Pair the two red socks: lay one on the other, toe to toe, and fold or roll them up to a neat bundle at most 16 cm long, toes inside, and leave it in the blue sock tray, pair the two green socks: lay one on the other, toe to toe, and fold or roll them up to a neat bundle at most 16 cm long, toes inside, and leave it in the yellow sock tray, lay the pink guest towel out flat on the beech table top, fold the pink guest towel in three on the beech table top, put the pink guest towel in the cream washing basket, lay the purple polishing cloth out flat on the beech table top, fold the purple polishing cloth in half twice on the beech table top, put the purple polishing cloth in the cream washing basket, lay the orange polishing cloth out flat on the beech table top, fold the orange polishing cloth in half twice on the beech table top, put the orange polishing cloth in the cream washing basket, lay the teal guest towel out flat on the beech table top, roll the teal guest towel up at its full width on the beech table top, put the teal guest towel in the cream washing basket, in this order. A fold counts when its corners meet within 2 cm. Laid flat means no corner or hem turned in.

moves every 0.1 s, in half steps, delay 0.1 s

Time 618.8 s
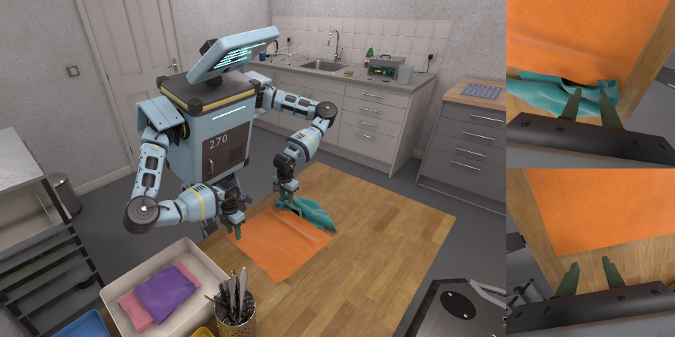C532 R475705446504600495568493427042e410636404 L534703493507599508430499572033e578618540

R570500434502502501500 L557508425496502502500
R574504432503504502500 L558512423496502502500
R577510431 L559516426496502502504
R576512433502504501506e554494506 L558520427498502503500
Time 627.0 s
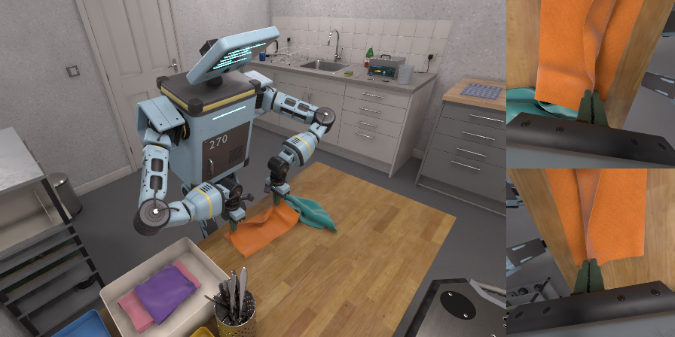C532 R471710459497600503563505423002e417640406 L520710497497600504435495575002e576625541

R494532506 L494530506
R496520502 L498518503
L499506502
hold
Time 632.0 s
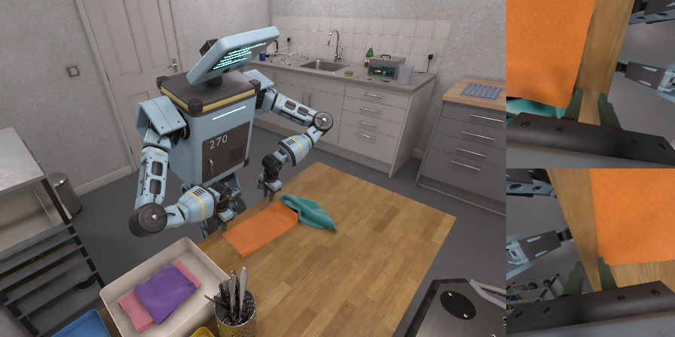C532 R457717471492599510564513424026e411647410 L511715516491599511435486575030e576633550

R512444486492500493500 L504448493492500491500
R506478494 L502478497
R501498498498500499500 L500498500500500500500
hold
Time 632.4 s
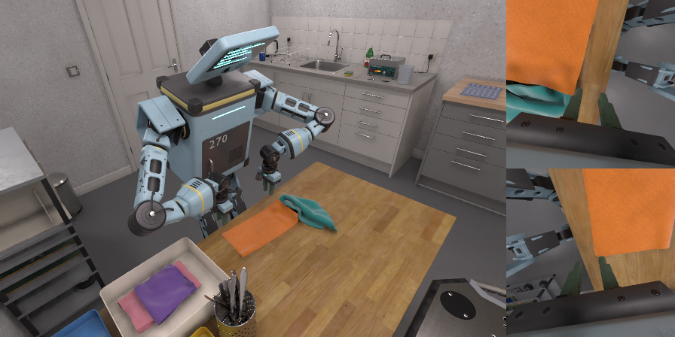C532 R458706469495600505564507424030e412643408 L512705515496600505435493575030e578628549

hold
hold
R506498494503486499505 L492500491500488500505
R511496485504470498500 L481498480501476498503
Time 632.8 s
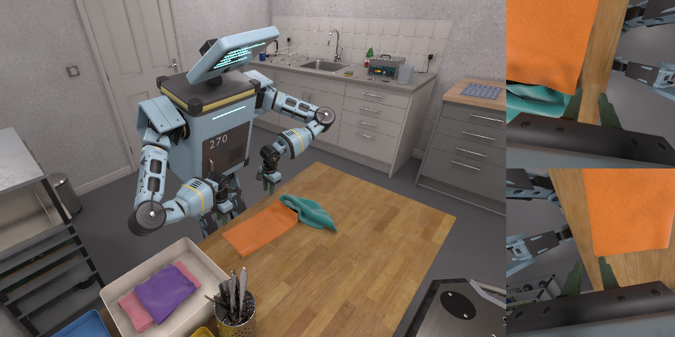C532 R458706469496600504564506424030e412643408 L512705515496600505435493576030e578628549

R511496476504464498500e505470484 L476496474499470497500
R512496475504462498500 L474496473499470497500
R516494472504462498500 L473496471499472497500
R520492470502464497504 L471496467499472497504
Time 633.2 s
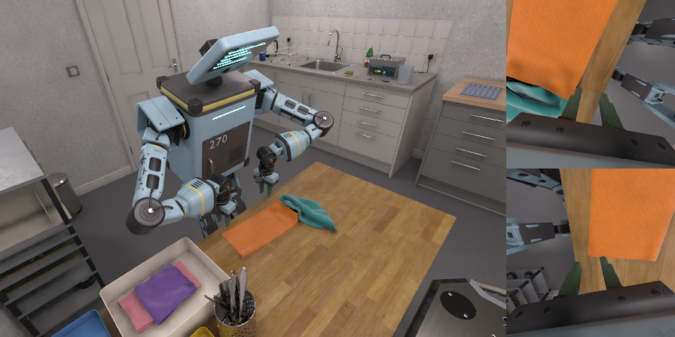C532 R461706465496600506581507442035e413637405 L508704510496600505421494561033e575632544

R521494468502464497500 L467496465499472497500
R520494465504464498500 L466496462498472499500
R524496463504464498500 L463498460498472499500
R526498462504464498505 L462500457501470498503e464518454
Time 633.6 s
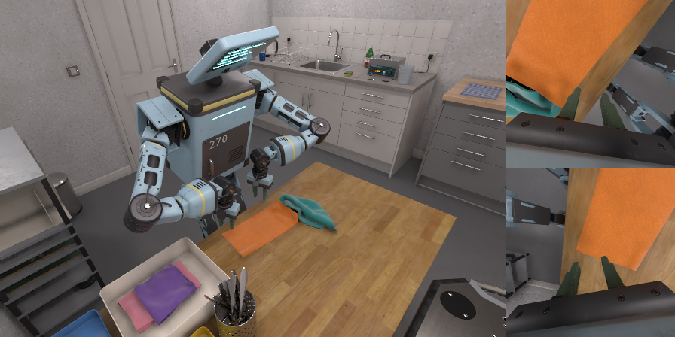C532 R465704458497600508594506466039e413632402 L501704503497600503410496543037e570636536

R525502464504464498500 L459502455501470498500
R526504462503464495500 L459502455499472497500
R526508462503464495500 L457504454499472497500
R525510464504464498504 L459504455499472497504
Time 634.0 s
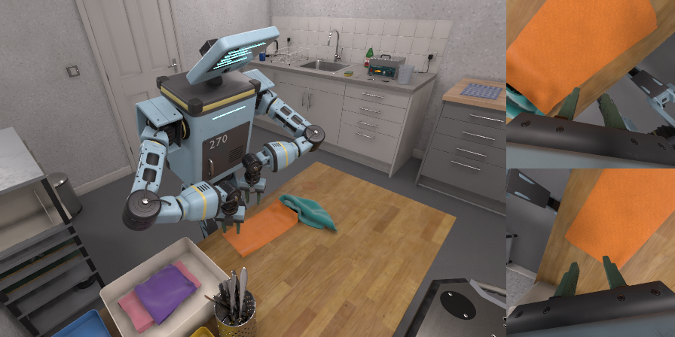C532 R471704450497600509600504493044e414628401 L492704494498600503403497523040e561641526

R525514468504462498500 L459506455498472499500
R527516469502462497500 L459508451498472499500
R525518473502464497500 L460510454499472497500
R522520478504464498505e521496500 L461510456499472497504e452510468
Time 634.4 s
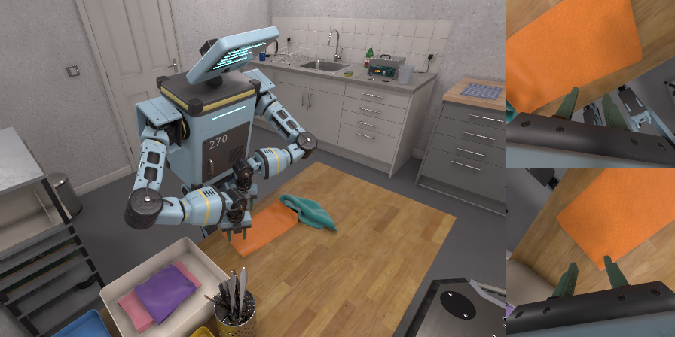C532 R476707443496599511598502520048e416626400 L483705484499600503400499502044e551646519

R520522486504464498500 L461512459499472497500
R517524491502464497500 L464512458498470499500
R511526497502464497500 L465514461498470499500
R507520500504466498500 L467516465498472496503
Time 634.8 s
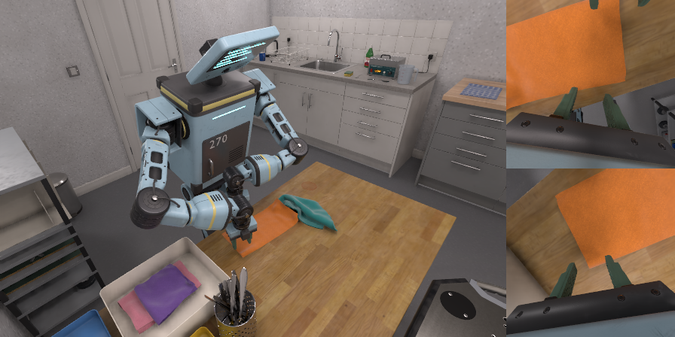C532 R481712439495599512589499546053e421627401 L475708474500600503402501480048e540648512

R504512500504478498500 L468516468499472497500
R500504500501492498505 L473516471499472497500
L477518473498472499500
L479522476498472499504
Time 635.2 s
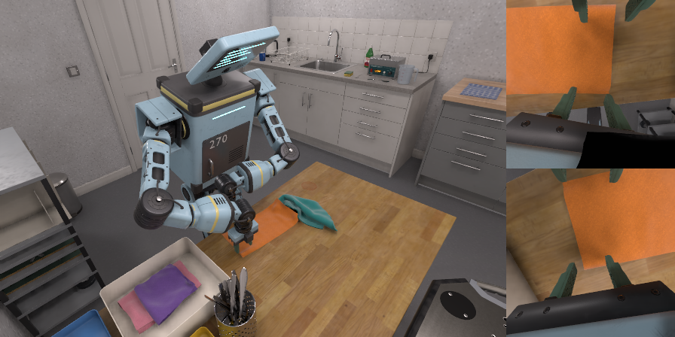C532 R482715439494599513580497560056e423628402 L468711467502600503409503459051e530651509

R500500500500500500497 L484524479499472497500
L490522485499474497500
L495514493498482499500
hold
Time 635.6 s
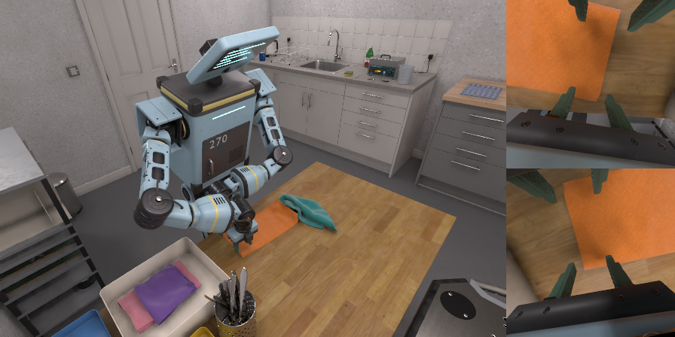C532 R482715439494599513580497560055e423628402 L464716463503600503419504442055e523654508

hold
hold
hold
R500508500 L498510499
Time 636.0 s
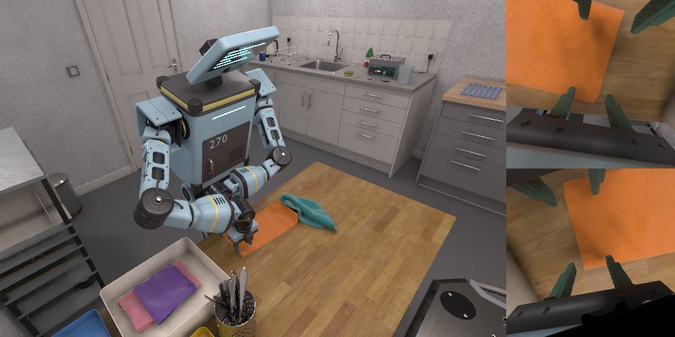C532 R482715439494599513580497560055e423628402 L464717463503600502421504439055e523655509

R500518500 L498520499e495500497
R502524501 L497524498
R502522501 L499522497
R500520500 L499520497
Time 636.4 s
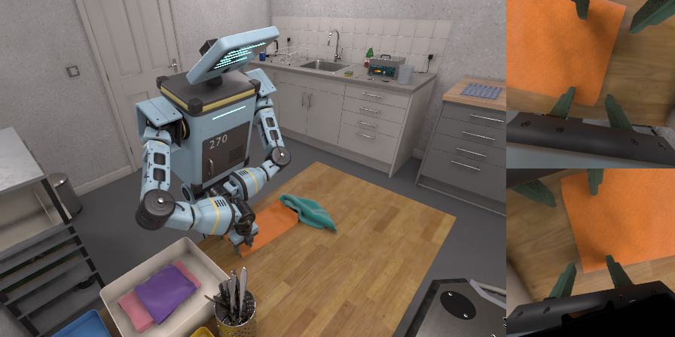C532 R482718439494599513580497560055e423629402 L464720462503600502421504439055e522655508

R499518502 L501518498
R500512500 L500510500
R500504500500500500493 L502506501500500500493
R502500501 L503506502
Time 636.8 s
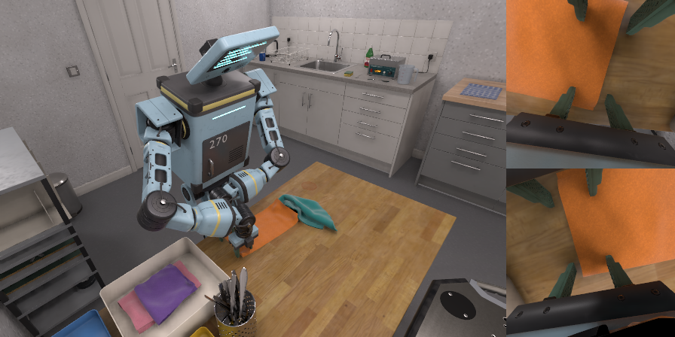C532 R482722439494599513580497560055e424631403 L464723462502600502421503439052e521656509

R504500505500500500488 L508506507501500498492
R507498504501502498500 L509506508
R507498504501502498490 L509506508502500497490
R506500506501500498490 L512506507502500497490
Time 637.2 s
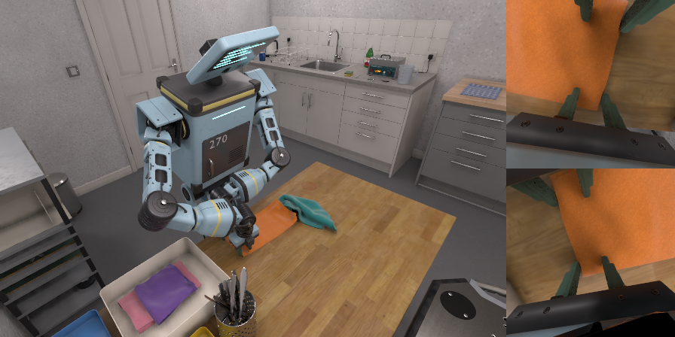C532 R482722440495599513580496560040e424632403 L464723462503600502421503439040e522656509

R508500507501500498494 L510506506502500497493
R508500507501500498500 L512506507
R508500507501500498492 L510506506502500497493
R508500507502500497500 L512506507
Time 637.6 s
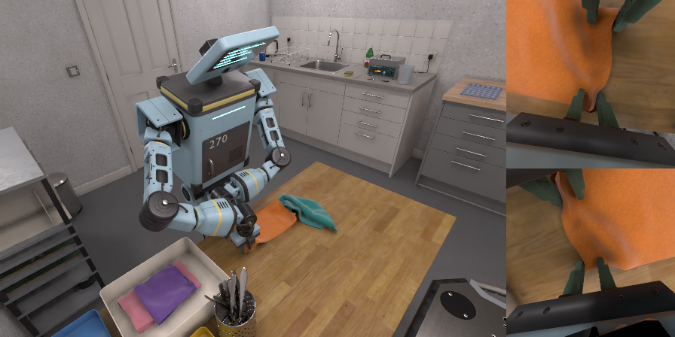C532 R484722441496599514580495559024e425632403 L465723463504600503421505439024e522656509

R509500505502500497494 L510506506503500495493
R507500504505500496500 L512506507506500494500
R507500504505502496496 L509506508506500494495
R505500503503502495497 L511506509504500493495
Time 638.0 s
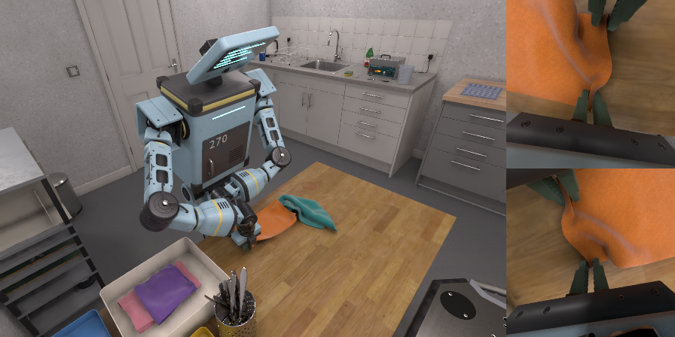C532 R486722442499599516580491559004e425633404 L467723465507600506421509439005e523656509

R507500504503500495500 L509506508503500495503
hold
hold
hold
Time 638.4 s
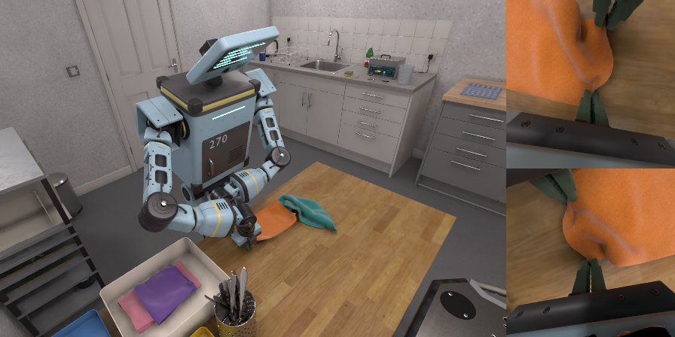C532 R487722443501598518580488559005e424633404 L468723465509599507421512440003e522655509

R500500500500500500495 L505508503501500498495
hold
hold
hold
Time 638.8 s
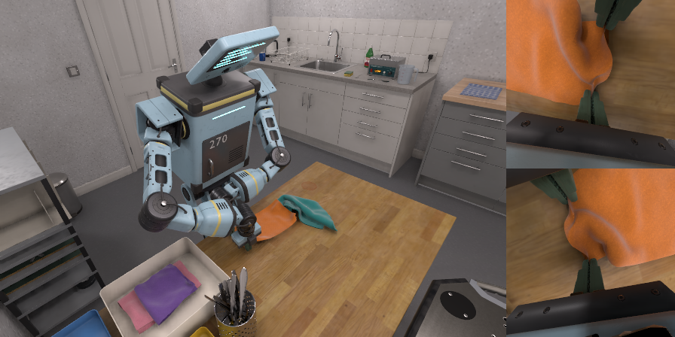C532 R486722443501598518580488559002e424633404 L468723466510599507421512440002e522655509

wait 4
R512486507492496502500e526488499 L513494510490496501500
R523470516485492505500 L524478518480494502500
R529464521490492506500 L529468521483496502500
R526466522 L527464520e542486511
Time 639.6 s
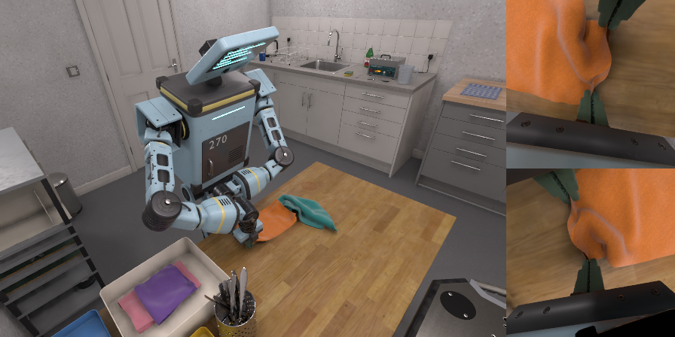C532 R488720444500599515579491560002e429631404 L470722467509600503422509438002e528656512

R527464520 L524464518
R527466518 L522466517
R520480514 L516478512
R507492504 L507492504
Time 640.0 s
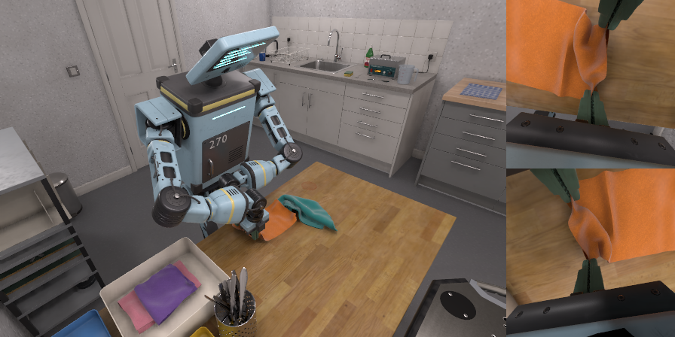C532 R495711449498599512578494563002e436629405 L476713471509600497423505436002e536654514

hold
hold
hold
hold
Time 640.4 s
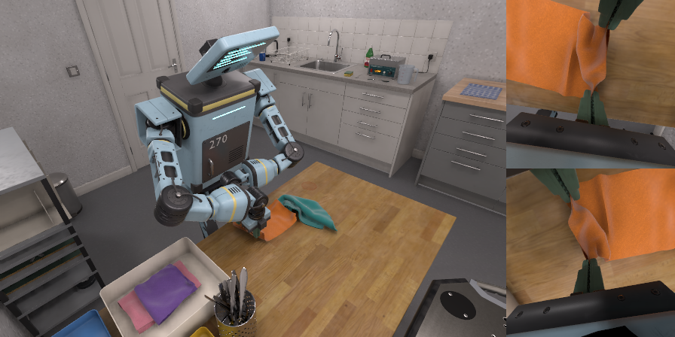C532 R496710450498599512578494562002e436628405 L477712472509600498423505436002e537653514

R502502501
hold
hold
hold
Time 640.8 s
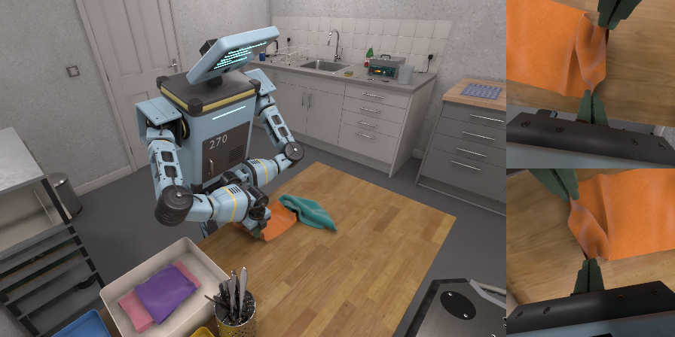C532 R496710450498599512578494562002e436628405 L477712472509600498423505436002e537653514

R512482511 L513482510
R526464522 L527466520
R533456526 L536458525
R534456524 L537456528
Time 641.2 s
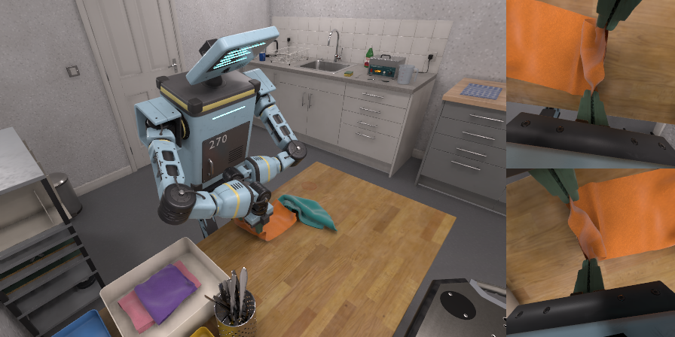C532 R499705453498599512578494563002e439627405 L481707475509600497423505437002e541652516

R533452526 L536452525
R535452527 L535452527e543472513
R539450529 L539450529e550454506
R543452529 L540450530e552450509
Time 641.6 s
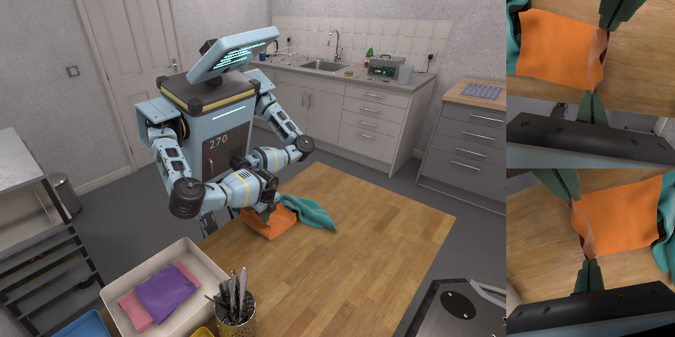C532 R507695458498599512578494563002e447623407 L488697481509600497423505437002e550648519

R544474532 L542472531
R543496534 L542496531
R539510532 L540512530
R535512527 L536512525
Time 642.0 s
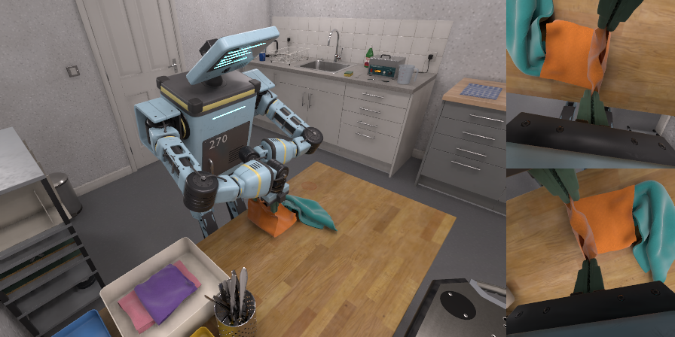C532 R516691465498599512578494563002e456622412 L497692487509600498423505436002e559641524

R521510516 L522508515
hold
R501500498
L498500499
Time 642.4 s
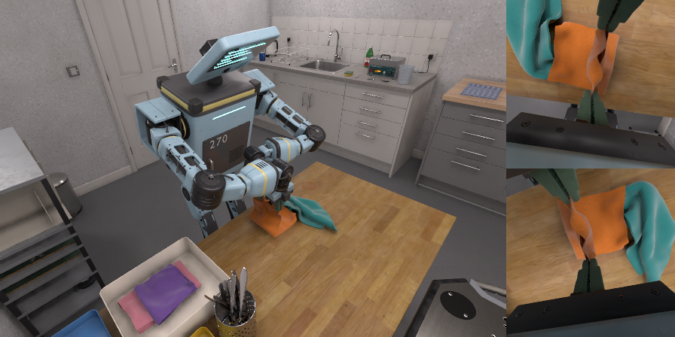C532 R520692468498599512578494562002e461623416 L501694490509600498423505437002e563641530

hold
hold
hold
hold
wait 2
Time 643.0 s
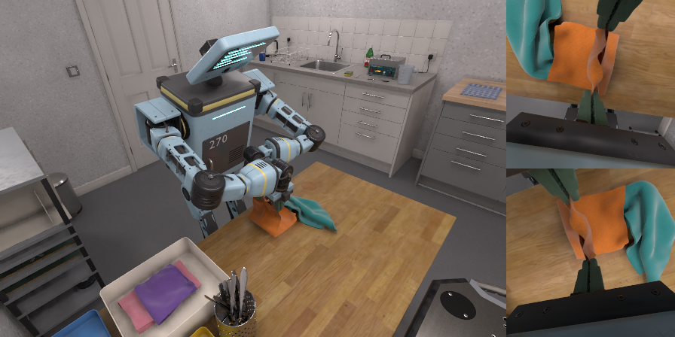C532 R520692468498599512578494563002e461623416 L501694490509600498423505436002e563641530

hold
R519508515498498503500 L516510512497498505500
R539518529496498507500e551502543 L531518522494498510500
R546524536493496508500 L537524528491498511500e537496568
R544524532493496508500 L533526523491500511500
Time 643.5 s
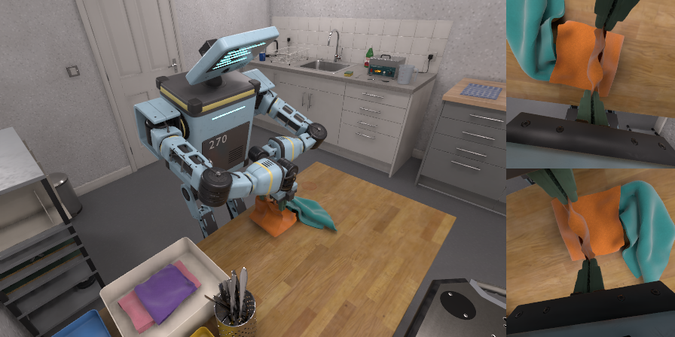C532 R525695472494599510577498563002e466624420 L505696493504600495423500436002e567642536

R536526525496498507500 L527530520492500509500
R532530521496498507500 L526532519492498509500
R529534521496496507500 L526534515491498511500
R529534521494496506500 L523532513491498511500
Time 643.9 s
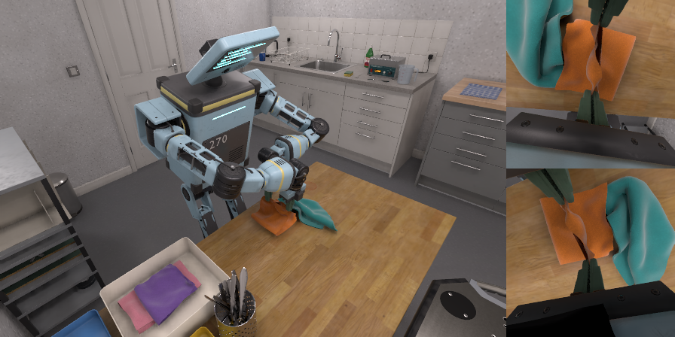C532 R533701477488599506576505565002e476627432 L511703497497599489424491435002e572642550

R525536517494496506500 L519532511491498511500
R521536512494496506500 L516532509491498511500
R517536510496496507500 L513532505491498511500
R516534509496496507500 L511528504492500509500
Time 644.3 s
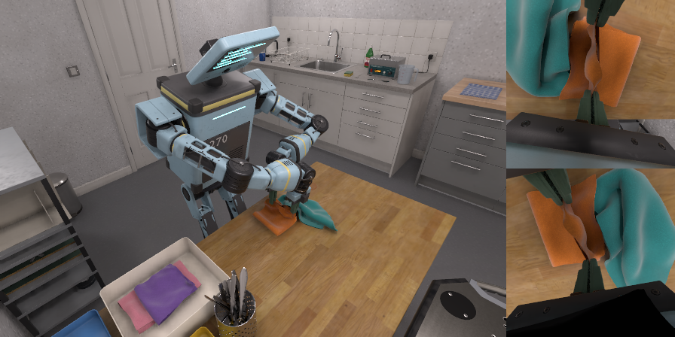C532 R537707481484599503574510567002e482630444 L515709499490598484426482435002e574642562

R510522506 L507516504
R503508502497500501500 L503506502499500502500
R501500498
hold
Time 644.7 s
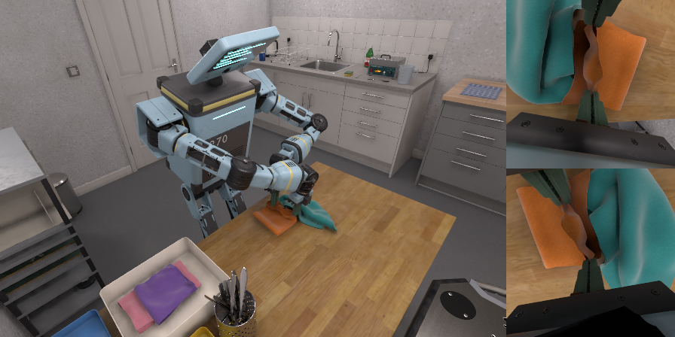C532 R540712482481598500572514568002e484633452 L517713500486597480427477436002e574643567

hold
hold
R502502501503500495500 L501500503494500506500
R505504503509502489500 L504500505491500511500
R506506506510502487500 L509502508490500513500
